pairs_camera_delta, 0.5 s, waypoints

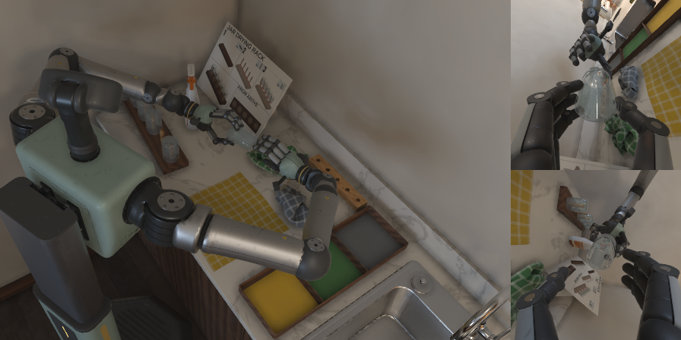R 30 -55 1604, -75 -44 49, -19 -57 -80, 81, tips 0 -50 145, 23 47 147, 0 48 147, -23 48 147. L -70 -124 1645, 88 46 -10, -38 81 45, 53, tips 0 36 145, 23 -27 147, 0 -34 146, -23 -25 146. Base. Camera 2320, 8 -64 -76

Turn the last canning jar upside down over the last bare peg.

R: position x=+12 y=+35 z=-9 rotation rx=-12.7 ry=+14.7 rz=-27.8 grip=-1 thumb thumb_x=+0 thumb_y=+0 thumb_z=+0 index index_x=+0 index_y=+0 index_z=+0 ring ring_x=+0 ring_y=+0 ring_z=+0 | L: position x=-48 y=-17 z=+8 rotation rx=+11.4 ry=-28.1 rz=+13.2 grip=-15 thumb thumb_x=+0 thumb_y=-13 thumb_z=-3 index index_x=+0 index_y=+9 index_z=-2 middle middle_x=+0 middle_y=+6 middle_z=-1 ring ring_x=+0 ring_y=+7 ring_z=-2 | base forward=+0 left=+0 turn_left=+0.0
